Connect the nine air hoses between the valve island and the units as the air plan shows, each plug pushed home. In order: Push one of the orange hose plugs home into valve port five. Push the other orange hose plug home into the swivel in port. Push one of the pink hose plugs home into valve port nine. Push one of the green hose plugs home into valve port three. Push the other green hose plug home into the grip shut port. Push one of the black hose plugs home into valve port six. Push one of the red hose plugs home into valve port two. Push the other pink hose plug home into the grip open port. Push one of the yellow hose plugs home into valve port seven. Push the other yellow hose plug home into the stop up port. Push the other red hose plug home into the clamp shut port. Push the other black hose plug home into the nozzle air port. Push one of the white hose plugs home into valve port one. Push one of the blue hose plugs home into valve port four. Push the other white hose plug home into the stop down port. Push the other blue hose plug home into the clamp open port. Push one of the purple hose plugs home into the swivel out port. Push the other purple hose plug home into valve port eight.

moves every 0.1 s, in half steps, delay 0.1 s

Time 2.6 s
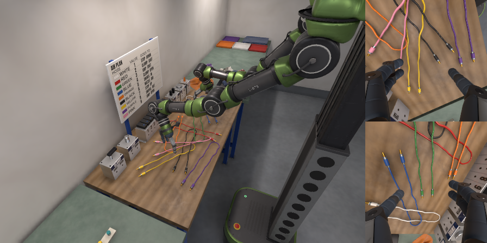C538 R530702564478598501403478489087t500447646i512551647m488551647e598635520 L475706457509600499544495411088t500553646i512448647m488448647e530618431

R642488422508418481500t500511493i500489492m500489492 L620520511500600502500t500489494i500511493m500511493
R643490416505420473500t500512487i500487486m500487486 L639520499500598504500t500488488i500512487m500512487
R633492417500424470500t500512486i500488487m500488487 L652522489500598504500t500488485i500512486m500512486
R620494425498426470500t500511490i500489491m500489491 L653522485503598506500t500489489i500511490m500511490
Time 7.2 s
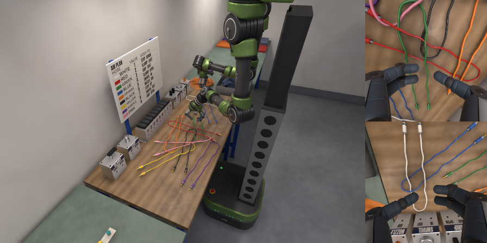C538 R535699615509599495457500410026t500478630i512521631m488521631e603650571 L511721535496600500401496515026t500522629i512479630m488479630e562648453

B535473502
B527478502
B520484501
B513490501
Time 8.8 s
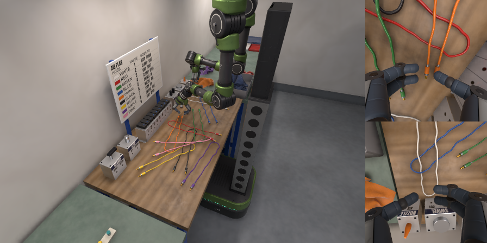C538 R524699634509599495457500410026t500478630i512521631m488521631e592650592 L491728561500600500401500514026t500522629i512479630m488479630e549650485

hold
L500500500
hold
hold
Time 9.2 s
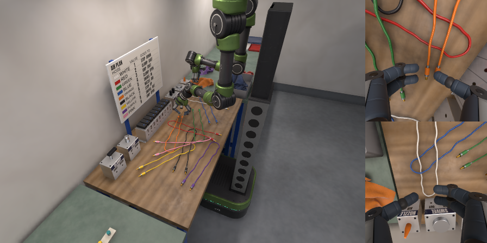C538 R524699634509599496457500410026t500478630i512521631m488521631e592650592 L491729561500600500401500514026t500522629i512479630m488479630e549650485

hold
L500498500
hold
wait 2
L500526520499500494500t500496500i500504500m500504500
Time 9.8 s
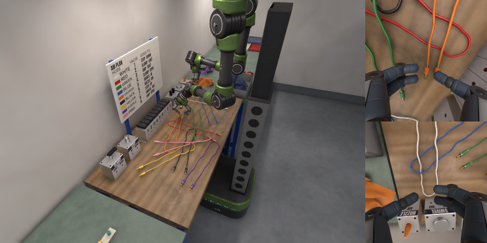C538 R524699634509599496457500410026t500478630i512521631m488521631e592650592 L491729561500600500401500514026t500522629i512479630m488479630e548650485

L498552536499500488500t500495500i500505500m500505500
L497564543498502486500t500495500i500505500m500505500
L498560534499502488500t500495500i500505500m500505500
L498546520t500495500i500505500m500505500
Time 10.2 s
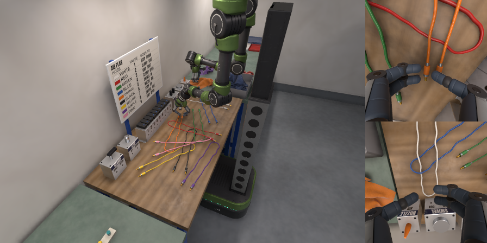C538 R524699634509599496457500410026t500478630i512521631m488521631e592650592 L490736566506600499401506515017t500517629i512484631m488484631e545650492

L501534508500500496500t500499500i500501500m500501500
L502520500t500496498i500503499m500503499
Lt500492495i500506497m500506497
Lt500489494i500508496m500508496
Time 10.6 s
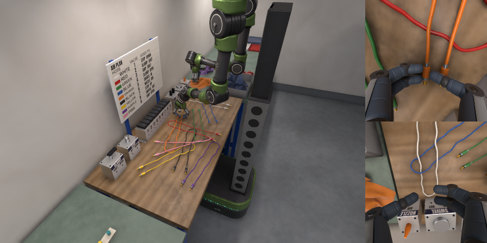C538 R524699634509599496457500410026t500478630i512521631m488521631e592650592 L490741568508600499401508515009t500513629i512487630m488487630e542650497

Lt500494497i500505498m500505498
Li500506498m500506498
Lt500496499i500505498m500505498
L506502499t500498500
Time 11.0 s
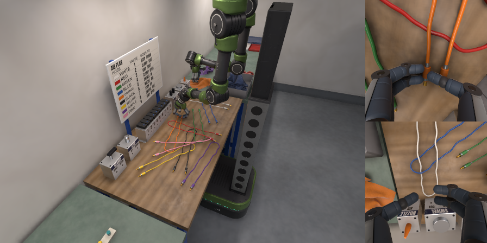C538 R524699634509599496457500410026t500478630i512521631m488521631e592650592 L490742568508600499401508515005t500510627i512488630m488488630e542650497

L514504498i500504498m500504498
L520506498t500499500i500503498m500503498
L526506495
L523506493t500500501i500502499m500502499
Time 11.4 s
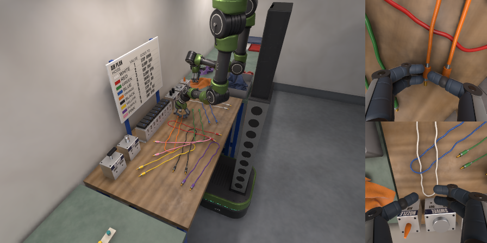C538 R524699634509599496457500410026t500478630i512521631m488521631e592650592 L492742568508600499401508515005t500511627i512489630m488489630e542650496

hold
L511506495
hold
hold
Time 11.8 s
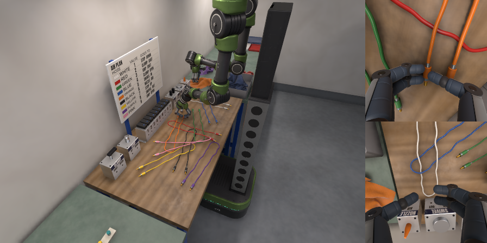C538 R524699634509599496457500410026t500478630i512521631m488521631e592650592 L494742568508600499401508515005t500511627i512489630m488489630e543650495

L505504495i500501500
L505502495500500502500t500500501m500501500
L508498497501500512500t500501500i500499500m500499500
L508498499503500522500t500502500i500497500m500498500
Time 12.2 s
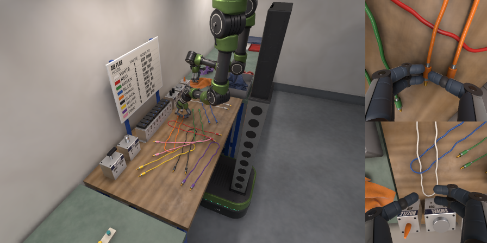C538 R524699634509599496457500410026t500478630i512521631m488521631e592650592 L494741568507600499401507515005t500511628i512489630m488489630e543650495

L508502499503500522500t500504500i500496500m500496500
L504508501t500505500i500495500m500495500
L502512500t500508501i500494500m500494500
L500514500
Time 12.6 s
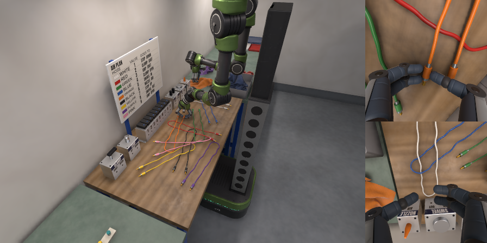C538 R524699634509599496457500410026t500478630i512521631m488521631e592650592 L495742568497600500401497515014t500516628i512485630m488485630e544650493

Lt500503501
Lt500501501i500498501m500498501
Lt500501502m500498501
hold
Li500498502m500497502
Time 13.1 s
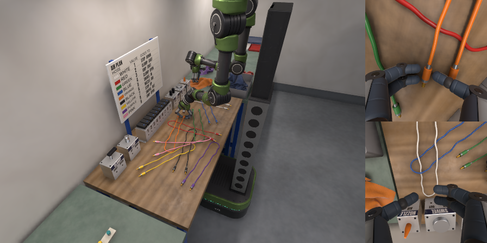C538 R524699634509599496457500410026t500478630i512521631m488521631e592650592 L494743568496600500401496515021t500519628i512482630m488481630e544650494

Lt500503503i500497502
Lt500497501i500504501m500504501
L504504498t500496501
Li500505500m500505500
Lt500496500i500505500m500505500
Lt500496500i500505500m500505500
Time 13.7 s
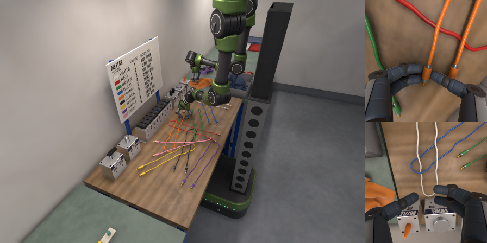C538 R524699634509599496457500410026t500478630i512521631m488521631e592650592 L494743568496600501401496515014t500516629i512486630m488485630e544650494

Lt500501500i500505500m500499500
Lt500499499i500501499m500502499
Lt500493496i500504497m500505497
L502496498t500487492i500507495m500510495
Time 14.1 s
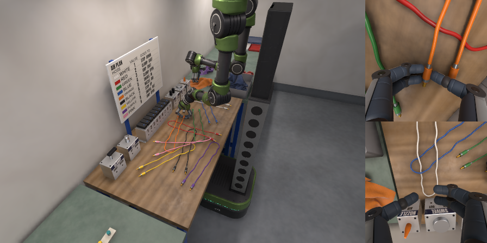C538 R524699634509599496457500410026t500478630i512521631m488521631e592650592 L494743568496600501401496515011t500516628i512489630m488486630e544650494

L502478498t500486492i500509495m500511495
L500448500500496504500
L496412502501490506500i500510495
L489396495501478506500
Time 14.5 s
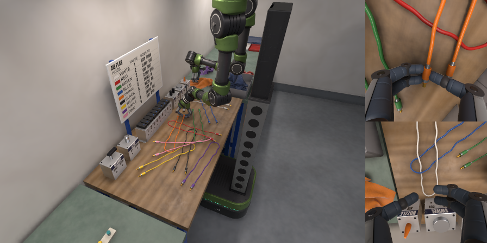C538 R524699634509599495457500410026t500478630i512521631m488521631e592650592 L494739568496600501401496514008t500513627i512488630m488487630e545650492

L475400479500464502500
L458424455500444498500
L441454431499426494500
L427476414499410492500
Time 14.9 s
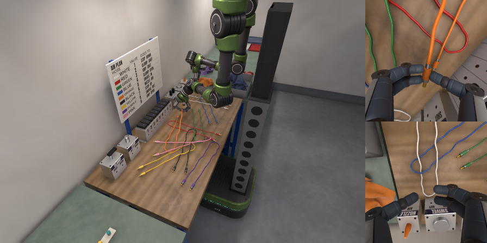C538 R524699634509599495457500410026t500478630i512521631m488521631e592650592 L490724564495600500400495493008t500513627i512488630m488487630e546650489

L416490410501398492500
L412498408501394496500
L409508412500394498500
L416522422500406500500
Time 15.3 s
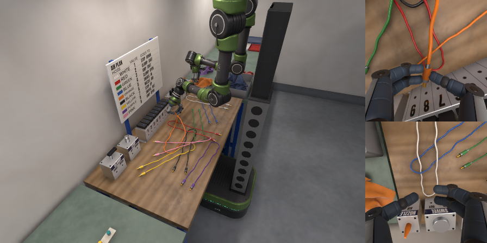C538 R524699634509599495457500410026t500478630i512521631m488521631e592650592 L477722550499600500418500442008t500513627i512488630m488488630e544650493

L426540437500420500500
L444550456500442500500
L465548476
L483536490498484500500
